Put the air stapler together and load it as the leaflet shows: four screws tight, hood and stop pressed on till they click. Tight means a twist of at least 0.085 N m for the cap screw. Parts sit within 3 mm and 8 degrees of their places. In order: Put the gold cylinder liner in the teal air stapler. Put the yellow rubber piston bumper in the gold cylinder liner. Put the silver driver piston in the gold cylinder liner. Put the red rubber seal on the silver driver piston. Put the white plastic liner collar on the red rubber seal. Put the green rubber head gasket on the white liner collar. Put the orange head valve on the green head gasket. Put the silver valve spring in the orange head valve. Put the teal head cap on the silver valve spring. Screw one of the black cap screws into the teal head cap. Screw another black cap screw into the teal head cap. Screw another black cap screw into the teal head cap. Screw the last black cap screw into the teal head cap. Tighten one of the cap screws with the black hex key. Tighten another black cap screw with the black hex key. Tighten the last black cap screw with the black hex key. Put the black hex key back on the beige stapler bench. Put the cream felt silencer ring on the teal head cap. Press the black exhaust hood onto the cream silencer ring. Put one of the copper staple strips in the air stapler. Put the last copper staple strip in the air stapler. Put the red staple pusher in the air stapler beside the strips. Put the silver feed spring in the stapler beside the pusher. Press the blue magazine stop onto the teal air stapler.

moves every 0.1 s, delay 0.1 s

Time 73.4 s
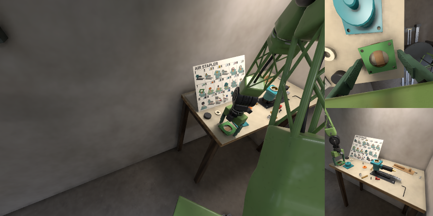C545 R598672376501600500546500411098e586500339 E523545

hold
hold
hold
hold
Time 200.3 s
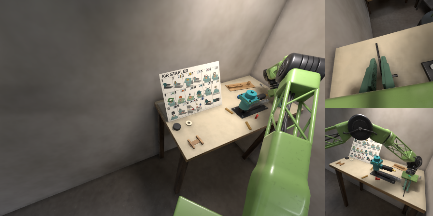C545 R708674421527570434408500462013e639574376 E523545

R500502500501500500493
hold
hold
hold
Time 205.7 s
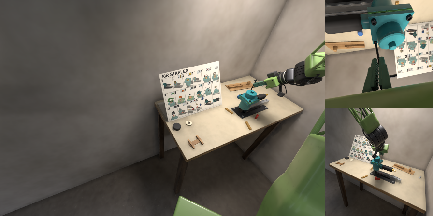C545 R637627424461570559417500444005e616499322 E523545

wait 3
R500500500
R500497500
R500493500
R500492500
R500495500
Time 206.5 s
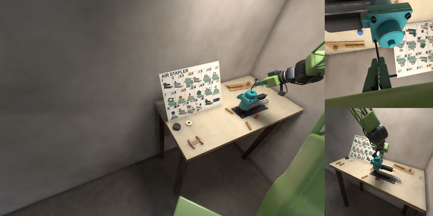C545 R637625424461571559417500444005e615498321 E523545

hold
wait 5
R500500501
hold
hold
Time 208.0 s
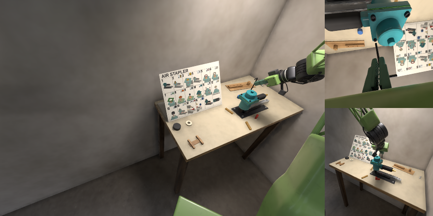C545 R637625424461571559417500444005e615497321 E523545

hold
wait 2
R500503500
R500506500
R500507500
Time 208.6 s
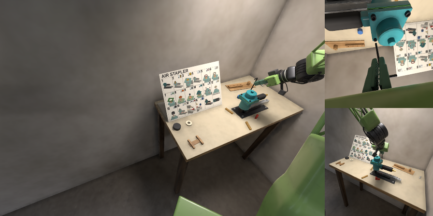C545 R637625425461571559417500444005e615498321 E523545

R500506500
R500504500
R500503500
hold
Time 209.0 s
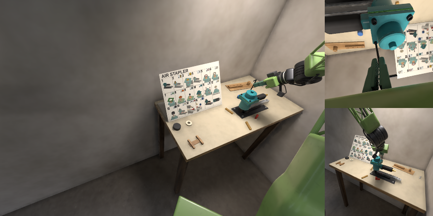C545 R637628425461571559417500444005e616499323 E523545

hold
hold
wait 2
R500500500500500500520
hold
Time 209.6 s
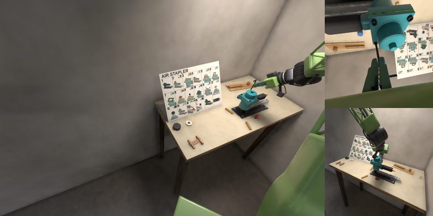C545 R637628425461571559417500444005e616499323 E523545

hold
hold
hold
hold
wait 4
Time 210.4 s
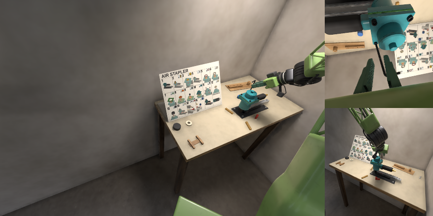C545 R637628425461571559417500444026e616499323 E523545

R502497498
R504493494
R507487489500499499500
R509484487499496497500
R506484490498490492500
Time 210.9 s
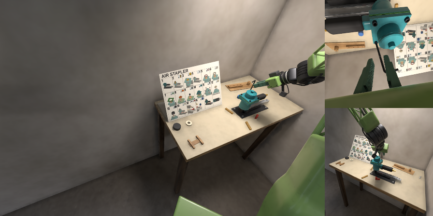C545 R638625422461571559417501444026e616497320 E523545

R502489494496484487496
R497494499495477483500
R496497502494472482500
R494498503492470482500
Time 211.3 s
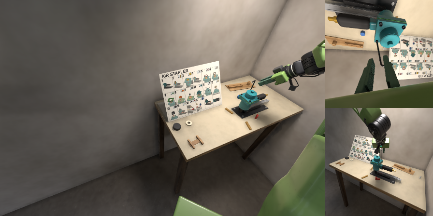C545 R640620419462580546433511426022e613495318 E523545

R494498503491470482500
R495498502491469483500
R495499501492468484500
R495499501492468484500
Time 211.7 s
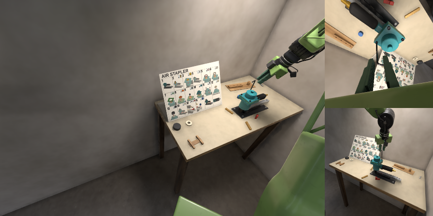C545 R637619420470593520476513404022e608497325 E523545

R495498501494469483500
R496498502496469483500
R497499501499469483500
R498502502502472484500
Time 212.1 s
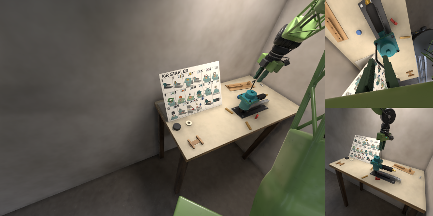C545 R636618421489599501524504403022e600497330 E523545

R498506502504477487500
R499511502503486492500
R500514501501493496500
R501512501
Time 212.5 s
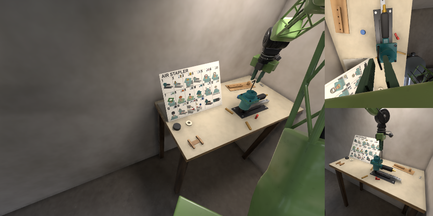C545 R635621422507600504555500416022e594495329 E523545

R500507500
R500503500
R500501500
hold
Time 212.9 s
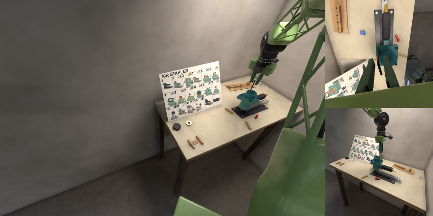C545 R635624422508600504557499418022e594496331 E523545

hold
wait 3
R500500500501500500478
hold
hold
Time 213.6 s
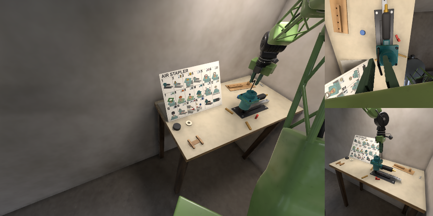C545 R635624422508600505557500418014e594496330 E523545

hold
hold
hold
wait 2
R501500501499500502500
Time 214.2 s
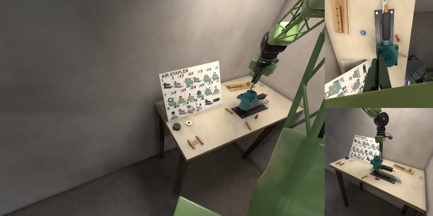C545 R635624422508600505557500418005e594496330 E523545

R502500502498500504500
R503500502497500505500
R503500501498500505500
R502500501499500503500
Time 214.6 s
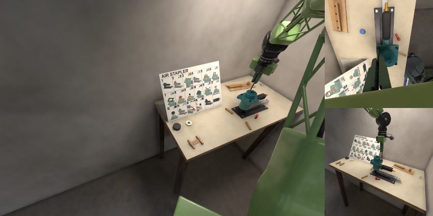C545 R636624422503600502557500418005e596498332 E523545

hold
R500500500500500500500
R500500500
R500500500500502500500
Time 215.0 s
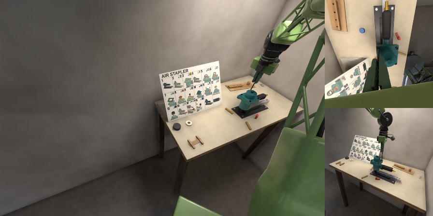C545 R636624422500600501557501418005e597498333 E523545

R500500501500511500500
R499500501500520500500
R499500501500525500500
R499500501500526500500
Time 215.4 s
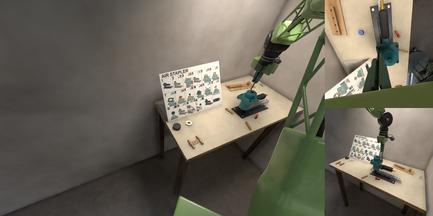C545 R636624423500600501544501410005e597499333 E523545

R500500502500526500500
R500500502500526500500
R500500502500526500500
R500500501500525500500
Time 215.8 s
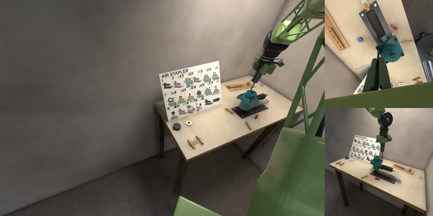C545 R636624423500600501507501400005e597499333 E523545

R500500501500516500500
hold
hold
R500500500499502500500
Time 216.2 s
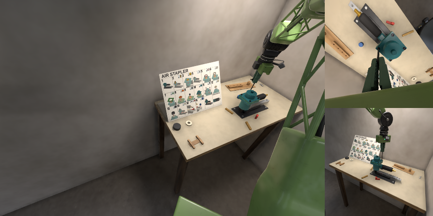C545 R636624424501600501485501401005e597499333 E523545

hold
hold
R500500499500491500500
R500500499500483500500
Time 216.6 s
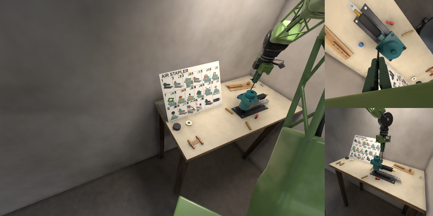C545 R636624424501600501486501401005e597499333 E523545

R500499499500487500500
R500496500
R499493500
R497491500
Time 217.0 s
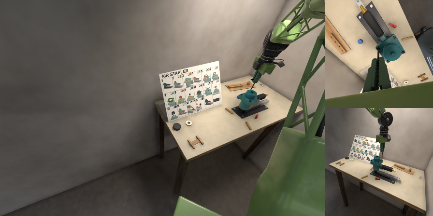C545 R636623423501600501501501400005e597499333 E523545

R490491500500502500500
R483491499
R478493497500503500500
R477495494500503500500
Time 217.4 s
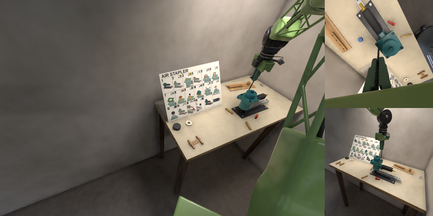C545 R632620423501600501499501400005e594497331 E523545

R478498490500503500500
R482499486500503500500
R487499487
R492499491499502501500
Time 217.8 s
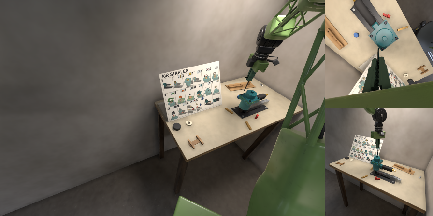C545 R623619419501600501495501400005e589493327 E523545

R496501496499501501500
hold
hold
hold
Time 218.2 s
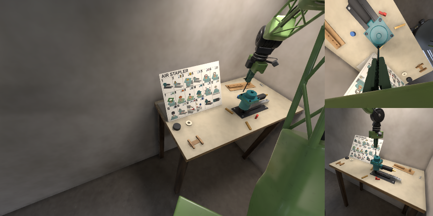C545 R621618417500600500493500400005e588492326 E523545

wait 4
R500500501
hold
R500501500
hold
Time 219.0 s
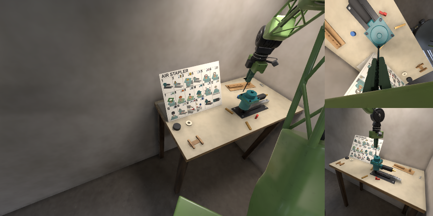C545 R621619417500600500493500400005e588492326 E523545

hold
hold
R500503500
R500506500
R500509500
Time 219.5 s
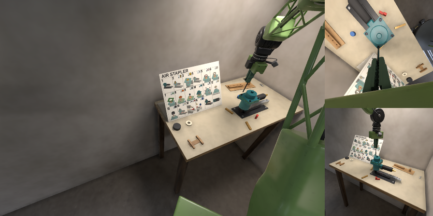C545 R621620417500600500493500400005e588492326 E523545

R500510500
R500509500
R500506500
R500503500
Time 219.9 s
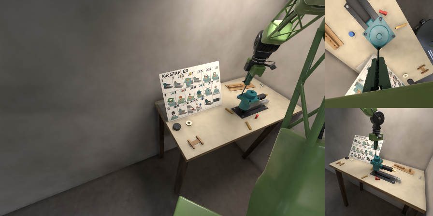C545 R621623417500600500493500400005e589493328 E523545

R500503500
hold
hold
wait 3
R500501501500510500500
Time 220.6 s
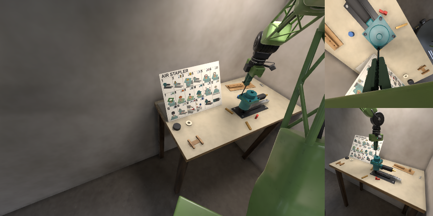C545 R621624417500600500493500400005e589493329 E523545

R500501501500521500500
R501501502500526500500
R501501502500526500500
R501501501500527500500
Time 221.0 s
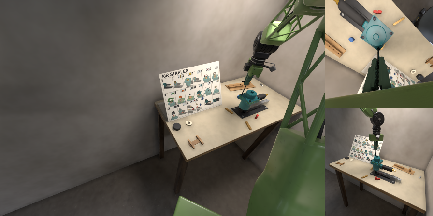C545 R621624418500600500470501405005e589494329 E523545

R501501501500527500500
R501501501500527500500
R501501502500526500500
R501501501500517500500
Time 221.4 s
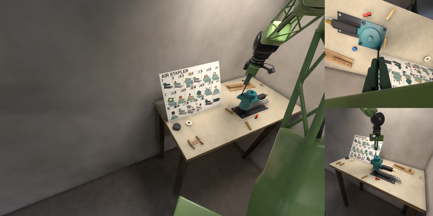C545 R621624418501600501437501422006e589494329 E523545

hold
R501501501499503500500
hold
hold
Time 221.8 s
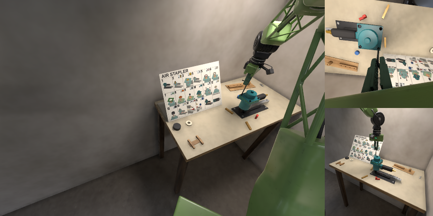C545 R621624418501600501427501432007e589494329 E523545

hold
R500501500500492500500
R499501499500484500500
R499499500500487500500
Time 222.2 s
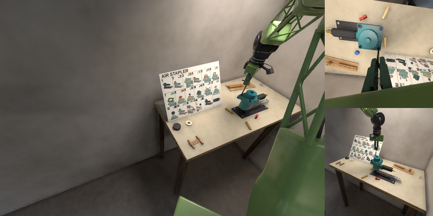C545 R621624418501600501430501428007e589494329 E523545

R499497500
R500493500
R500488498
R500485491500502500500
